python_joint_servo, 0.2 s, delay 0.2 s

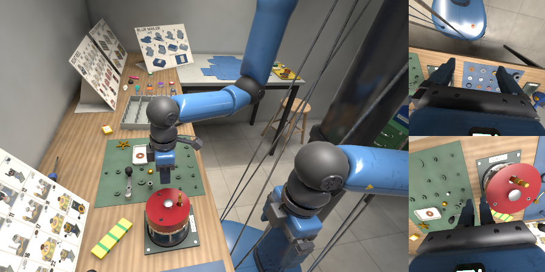R joints -28 -1 102 0 -101 29, 384 -50 141, -1 0 -100, 0 100 0, 17. L joints -10 -47 141 0 -94 10, 159 201 192, 0 0 -100, 0 100 0, 94. Torso joints 845. Base. Camera 407 399 645, -22 -76 -61, -97 21 9
right.servo_j([-0.496, -0.024, 1.778, 0.005, -1.759, 0.499])
right.gripper.move(0.017)
left.servo_j([-0.174, -0.817, 2.456, 0.000, -1.639, 0.174])
left.gripper.move(0.094)
torso.move(0.845)
base.move(0.000, 0.000, 0.000)

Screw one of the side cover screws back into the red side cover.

right.servo_j([-0.279, -0.104, 1.700, 0.000, -1.600, 0.281])
left.servo_j([-0.177, -0.817, 2.456, 0.000, -1.640, 0.177])
